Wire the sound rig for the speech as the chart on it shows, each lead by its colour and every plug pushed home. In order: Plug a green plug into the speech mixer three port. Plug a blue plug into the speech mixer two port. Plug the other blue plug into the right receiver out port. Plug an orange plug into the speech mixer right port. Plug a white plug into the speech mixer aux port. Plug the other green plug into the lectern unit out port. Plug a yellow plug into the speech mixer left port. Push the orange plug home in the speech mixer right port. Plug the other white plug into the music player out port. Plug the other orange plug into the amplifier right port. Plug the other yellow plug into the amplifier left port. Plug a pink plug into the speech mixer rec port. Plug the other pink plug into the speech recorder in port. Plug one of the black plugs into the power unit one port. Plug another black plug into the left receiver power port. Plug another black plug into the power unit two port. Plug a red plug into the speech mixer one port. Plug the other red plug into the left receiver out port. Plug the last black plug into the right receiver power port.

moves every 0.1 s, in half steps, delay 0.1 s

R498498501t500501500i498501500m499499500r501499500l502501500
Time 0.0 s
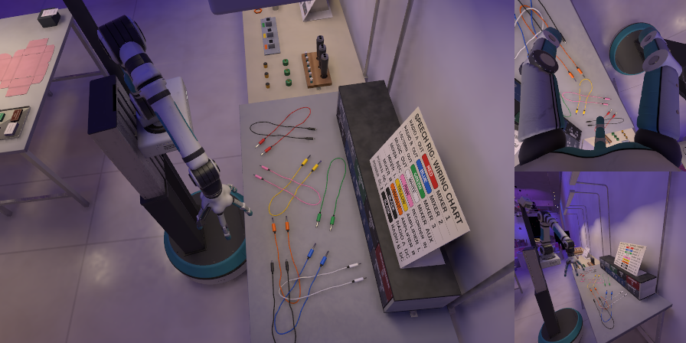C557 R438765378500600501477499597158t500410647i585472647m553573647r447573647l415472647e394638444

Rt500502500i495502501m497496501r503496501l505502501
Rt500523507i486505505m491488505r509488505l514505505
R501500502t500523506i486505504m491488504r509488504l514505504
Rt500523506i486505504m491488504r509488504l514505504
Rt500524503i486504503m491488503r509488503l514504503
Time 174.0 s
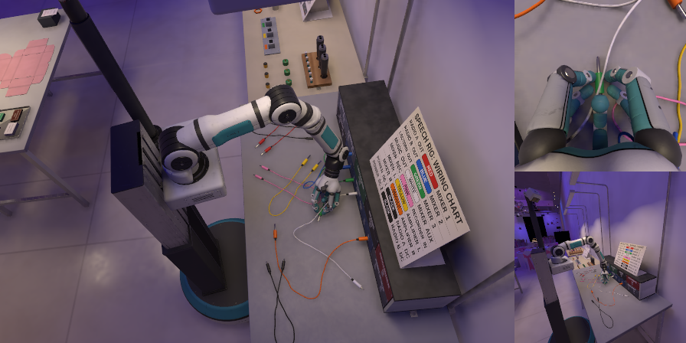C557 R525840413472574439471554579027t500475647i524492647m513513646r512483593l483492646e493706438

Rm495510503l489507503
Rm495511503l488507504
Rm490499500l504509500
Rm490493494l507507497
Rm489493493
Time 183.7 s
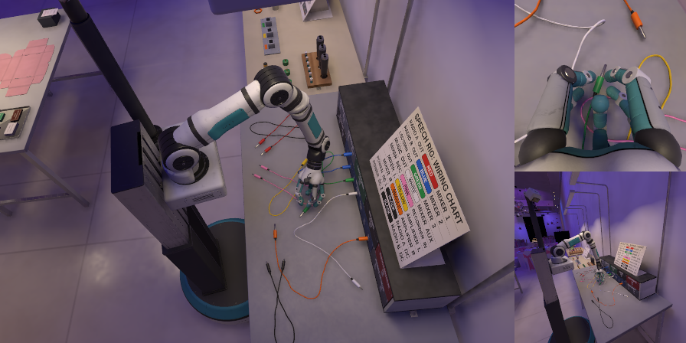C557 R509831418476574437466554577027t500475647i524492647m511515647r512483593l466489650e487691444

Rl509503499
Rl509503498
hold
Rl508502498
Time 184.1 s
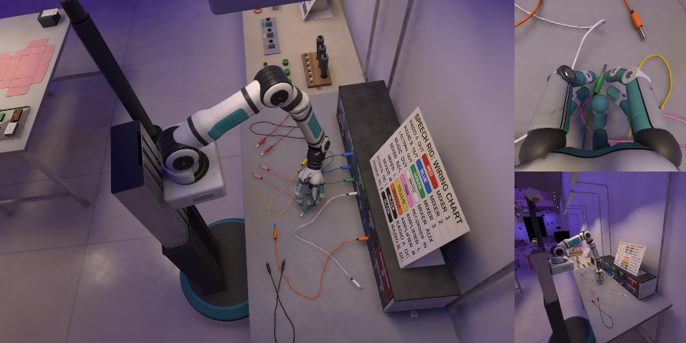C557 R509831418476574437466554577027t500475647i524492647m511515647r512483593l475492648e487691444

hold
hold
hold
hold
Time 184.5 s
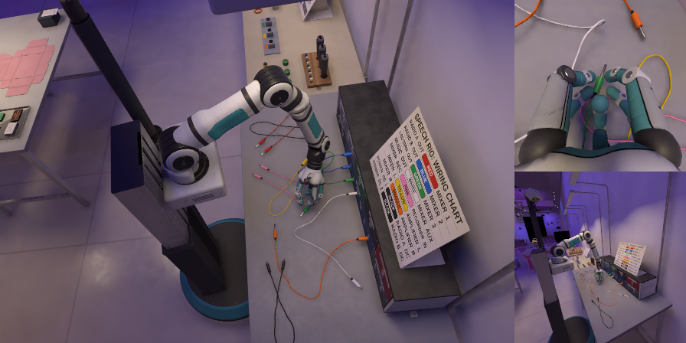C557 R509831418476574437466554577027t500475647i524492647m511515647r512483593l483494646e487691444

hold
R502506490502512499500
R506512484502524499500
R506518484500530500500
R502522490500530500500
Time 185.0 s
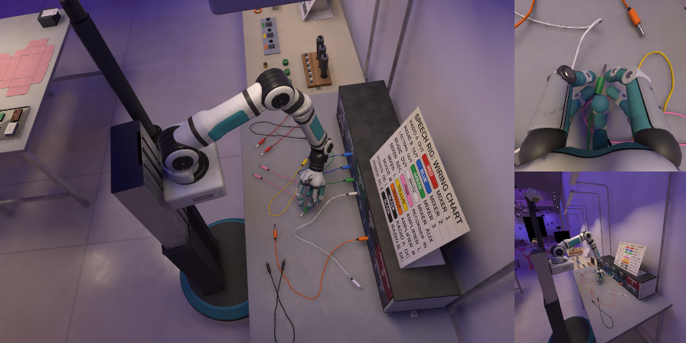C557 R510833417470574440474554580027t500475647i524492647m511515647r512483593l483494646e489694441

R500524494500530500500
R498524496500528500500
R499520498500518500500
R499514498
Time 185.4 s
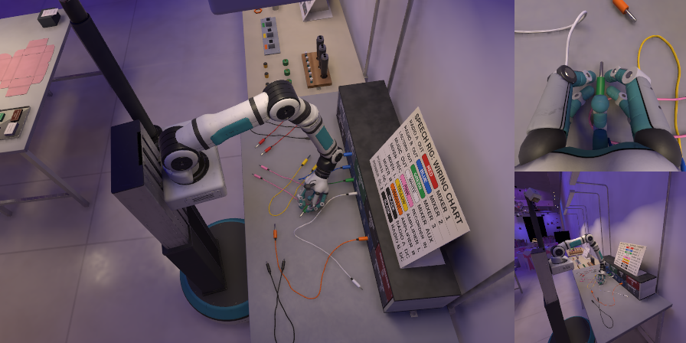C557 R510839416456574449494554584027t500475647i524492647m511515647r512483593l483494646e493702436

R498508496
R498506496l498502501
R498506496m498505502l496503502
Rm496507503l495505503
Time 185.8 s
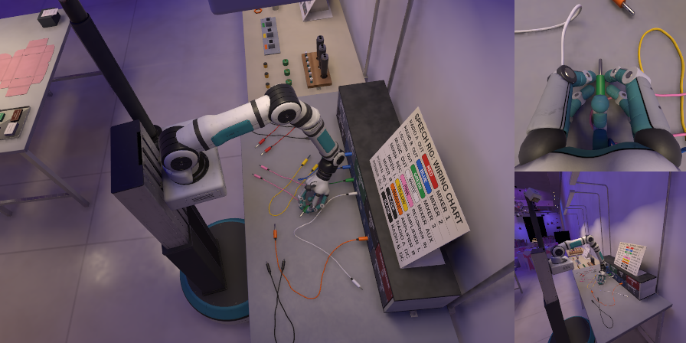C557 R510840416456574449495554584026t500475647i524492647m512512646r512483593l485493645e493703436

Rm494509503l494507503
Rm495510503l492508503
Rm490500499l504509499
Rm488493493l511508493
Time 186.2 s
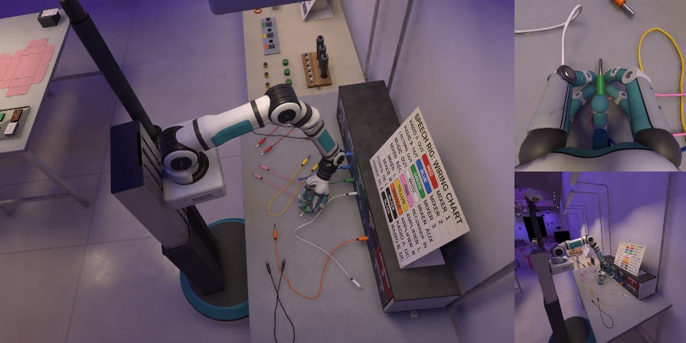C557 R510840416456574449495554584026t500475647i524492647m512512647r512483593l485493646e493703436

Rl510508493
Rm491497495l505506495
Rm491499497l504507497
Rl503508497
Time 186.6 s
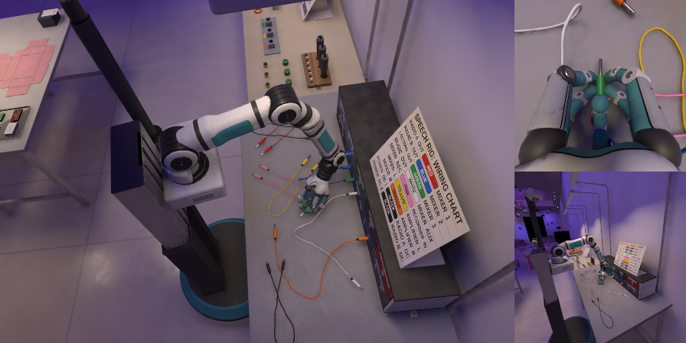C557 R510840416456574449495554584023t500475647i524492647m509509645r512483593l488494644e493704436

Rm492500498
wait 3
R498500496
R498498496
R497494497
R497490499
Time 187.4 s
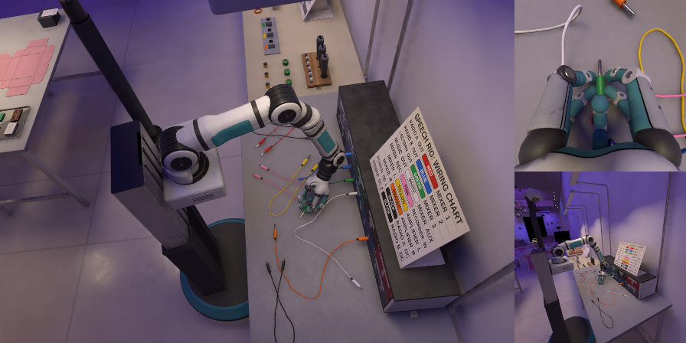C557 R510840416456574449495554584024t500475647i524492647m508512645r512483593l487497645e493703436

R497486499
R499484498m493495495l507505495
R499478498m492493494l509505494
R499470498500498500500m491493494
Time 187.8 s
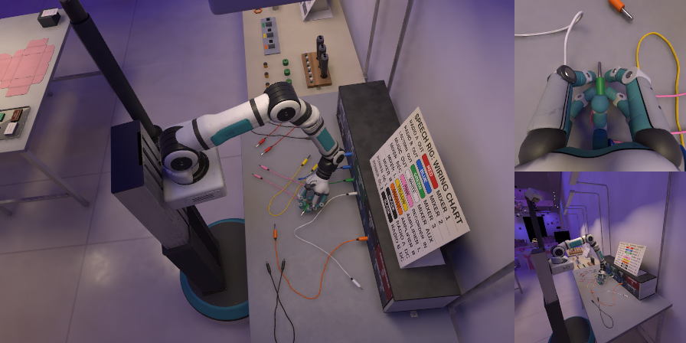C557 R510836416456574449494554584025t500475647i524492647m507513646r512483593l486499645e492700436

R499462498500492500500m491493494l510506494
R500458500500482500500m490492493
R503460503500466500500
R504466505500454500500
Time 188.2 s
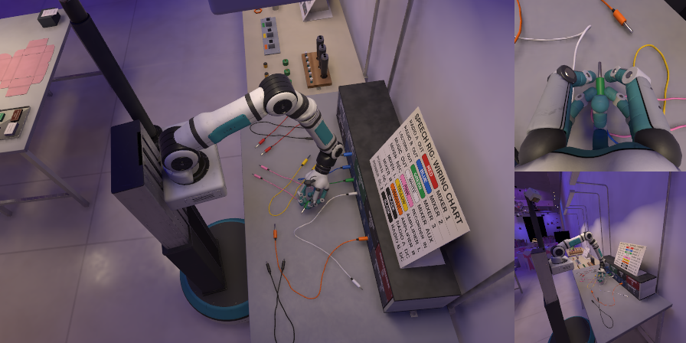C557 R511828416464574443482554582025t500475647i524492647m506514645r512483593l486499645e489691438

R504470505501448502500
R505474507500446500500
R507476506500444500500
R507478506500444500500
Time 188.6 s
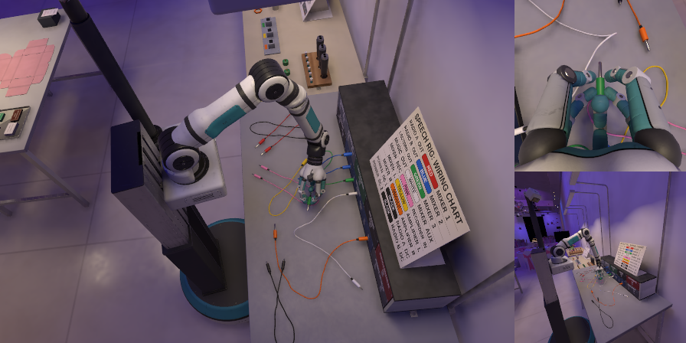C557 R513822417490574434450554568025t500475647i524492647m506514645r512483593l486499645e483682444

R509480505500444500500
R509480505500444500500
R509480507500444500500
R510480509499444498500
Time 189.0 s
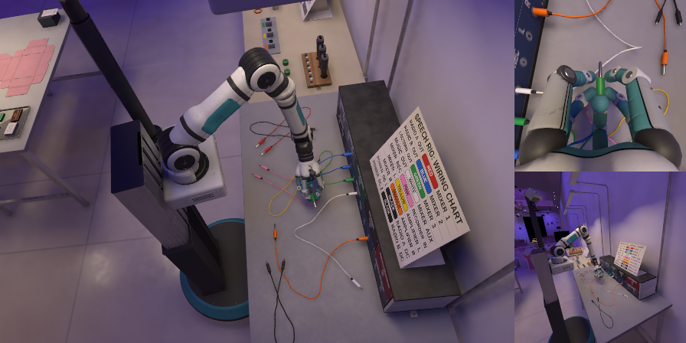C557 R516818419515574435428553545025t500475647i524492647m506514645r512483593l486499645e478676446

R511482506501444497500
R513484505502444499500
R514484503500444500500
R516484502500444500500
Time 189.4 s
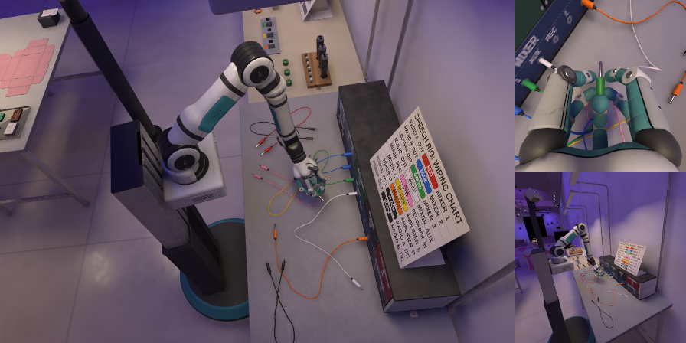C557 R520815422543574449416553506025t500475647i524492647m506514645r512483593l486499645e474669445

R518484501500444500500
R518486501502444499500
R518488501502444499500
R519490499502444499500
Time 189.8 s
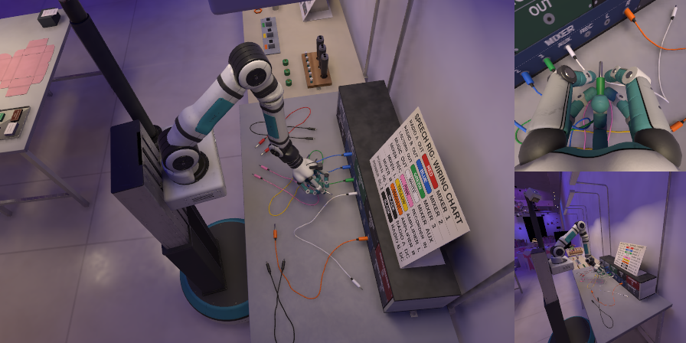C557 R524812423559575469419553475025t500475647i524492647m506514645r512483593l486499645e473665439

R525490498502444499500
R529492497501446497500
R536496498499452498500
R545498499500462500500
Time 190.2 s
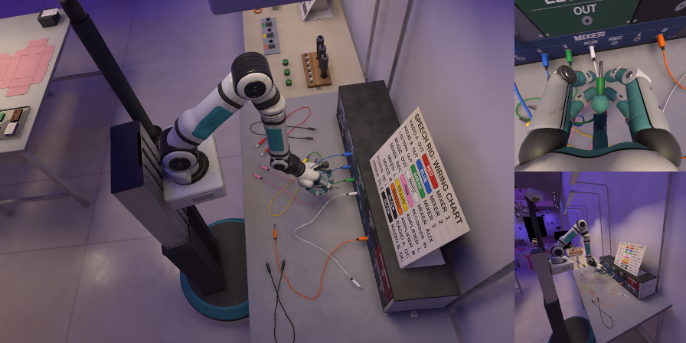C557 R531811424567574497438553442025t500475647i524492647m506514645r512483593l486499645e476664424

R549498499502478499500
R548498500502492499500
R539498501
R531496502
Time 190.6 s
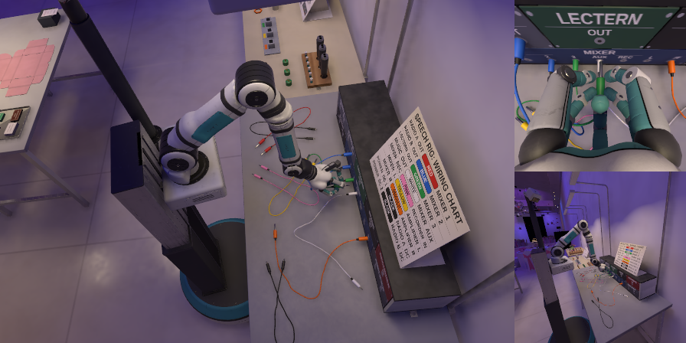C557 R541811425567575504444553436025t500475647i524492647m506514645r512483593l486499645e477665420

hold
R504498498
R499498498
hold
R500498500501500502500
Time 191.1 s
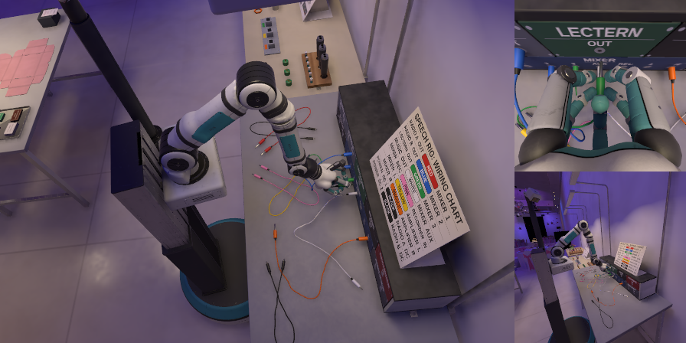C557 R544811425567574504444554437025t500475647i524492647m506514645r512483593l486499645e478665420

R506496500500496511500
R513496499500492520500
R514496498499492524500
R514498498499494524500
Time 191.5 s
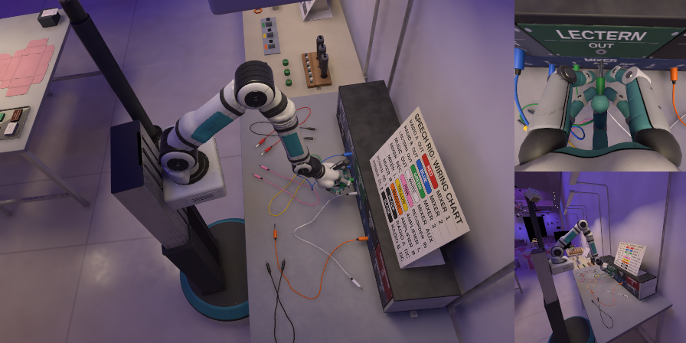C557 R546811425558581507442548434025t500475647i524492647m506514645r512483593l486499645e476664418

R513498499498496516500
R510498498
R506498500
R506498500
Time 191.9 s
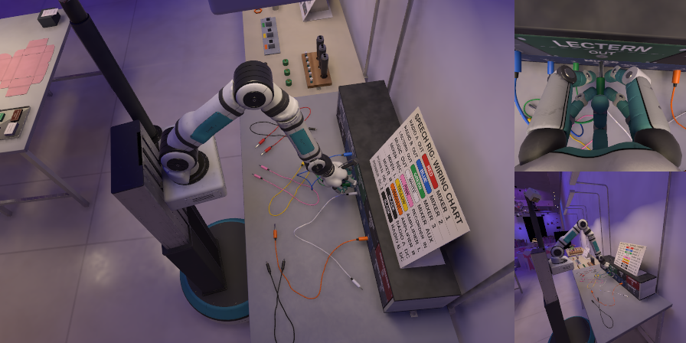C557 R549811425550586507439541432025t500475647i524492647m506514645r512483593l486499645e476664418

R506498500
R504498500
hold
R504498498
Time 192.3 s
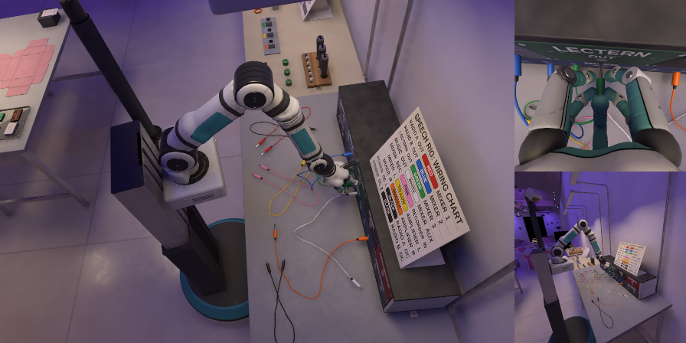C557 R550811426550586507439541432025t500475647i524492647m505515645r512483593l485499645e477664418

hold
R502498499
R502498499
R506498500
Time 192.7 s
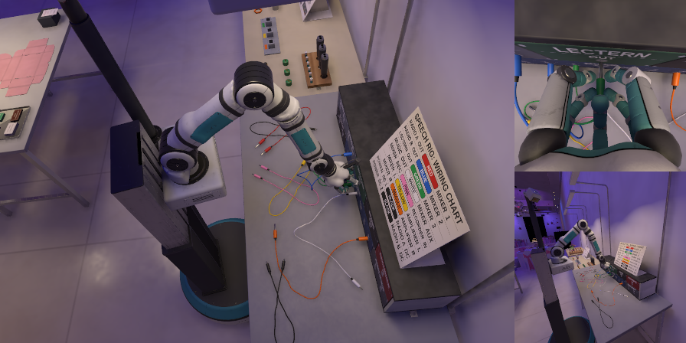C557 R550811426550586507439541432025t500475647i524492647m505515645r512483593l485500645e477664418

R513496499
R515496500
R515496500
hold
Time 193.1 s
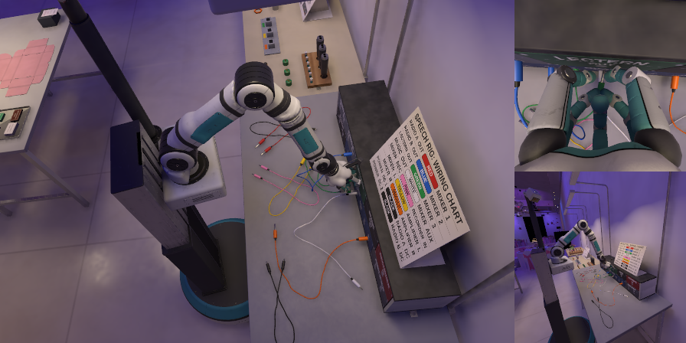C557 R553810426550586507439541432021t500475647i524492647m500510642r512483593l491502642e477665418

hold
Ri499500499
hold
hold
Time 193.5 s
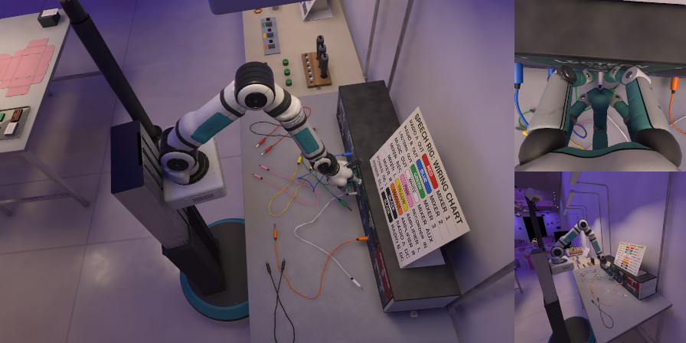C557 R553810426550586507439541432021t500475647i523492646m501509642r512483593l491502642e477664418

hold
hold
Rm501495500l504498500
Ri501500501m510505505l492492505
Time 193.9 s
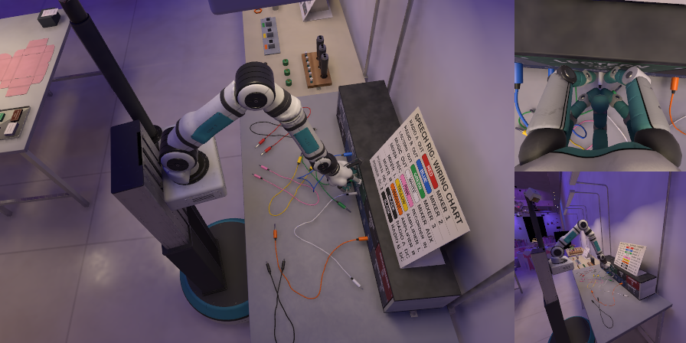C557 R553810426550586507439541432021t500475647i522492646m501509642r512483593l491501642e477664418

hold
hold
hold
hold
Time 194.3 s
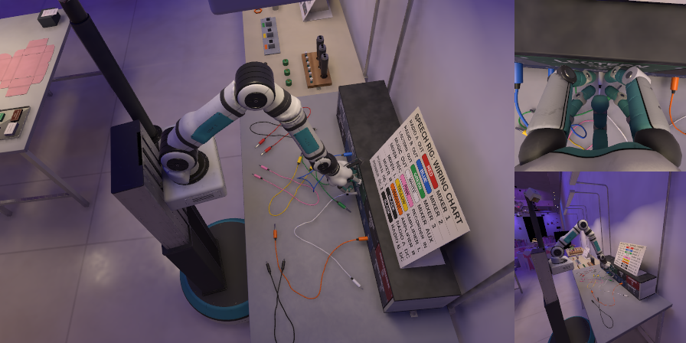C557 R553810426550586507439541432026t500475647i524492647m510514647r512483593l483494647e477664418

Rl499500500
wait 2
R487496499
R475494497502504499500
R462494498500514496500
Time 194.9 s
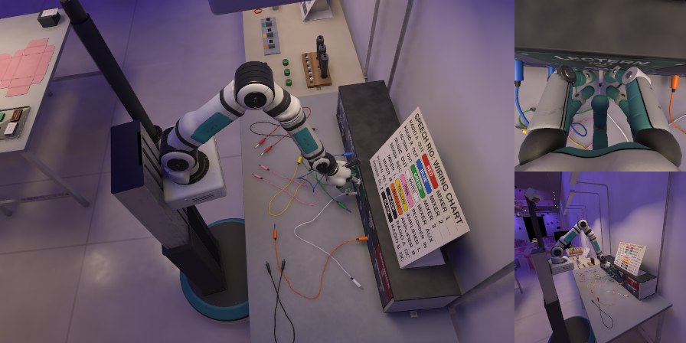C557 R550810426551586507438542433026t500475647i524492647m510514647r512483593l483494647e476663418

R454494500500524494500
R450498506500530494500
R452508514499534492500
R454514519498538490500
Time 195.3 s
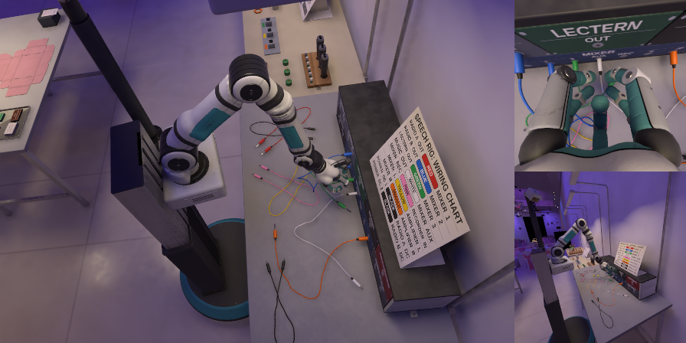C557 R540810427555583495428545448026t500475647i524492647m510514647r512483593l483494647e474661424

R460522528497542488500
R463530537495548489500
R467536544494550490500
R468542548494550490500
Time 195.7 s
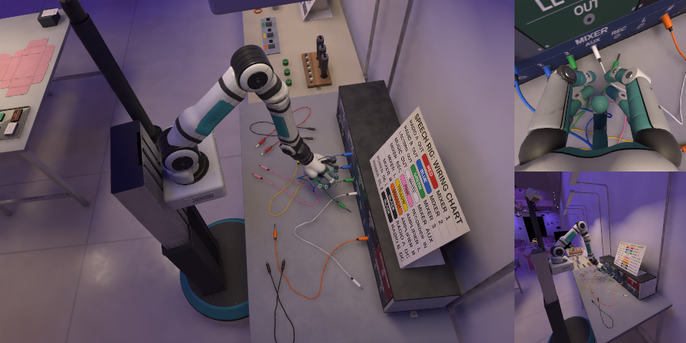C557 R532816434557578473418550474026t500475647i524492647m510514647r512483593l483494647e475669442

R470540547494542492500
R475532539496526495500
R483520522
R492508508500504500500
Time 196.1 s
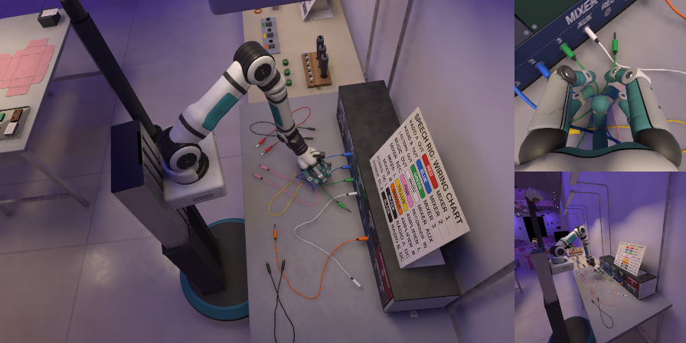C557 R527823443553574459416554489026t500475647i523492647m510514647r512483593l483494647e474678456

hold
hold
R502502490500506500500
R507506480500514500500
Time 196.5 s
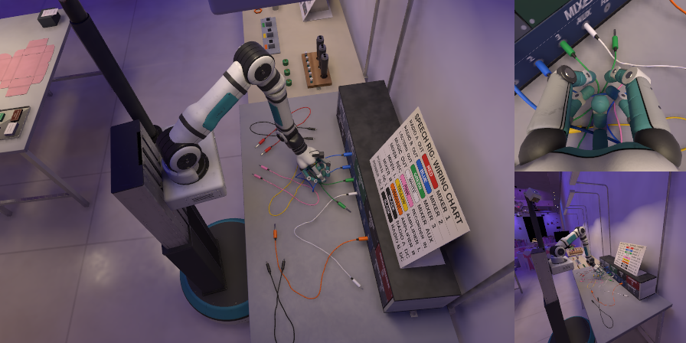C557 R527824442551574457416553492026t500475647i523492647m510514647r512483593l483494647e475679456

R516516461502518499500
R521526446502518499500
R516534450500518500500
R512534467500518500500
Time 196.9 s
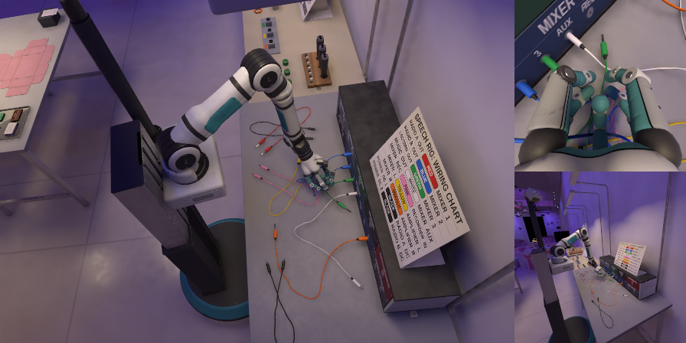C557 R531829434546575452416554503026t500475647i523492647m510514647r512483593l483494647e479683453

R506530482499518498500
R501526493499516498500
R499520498500510500500
R499516498
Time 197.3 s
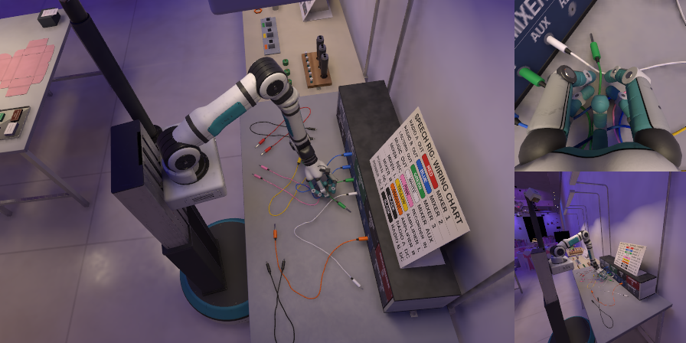C557 R532836431539574446417554513026t500475647i523492647m510514647r512483593l483494647e483691452

R498510496
R499506498
R499502498
hold
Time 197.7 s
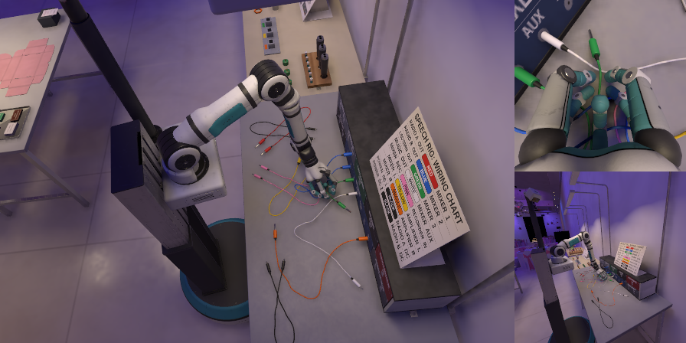C557 R532838431539574446417554514026t500475647i523492647m510514647r512483593l483494647e484693452

hold
hold
Rm494491495l510503496
Rm492490493l512504493
Rm492490493l512504493
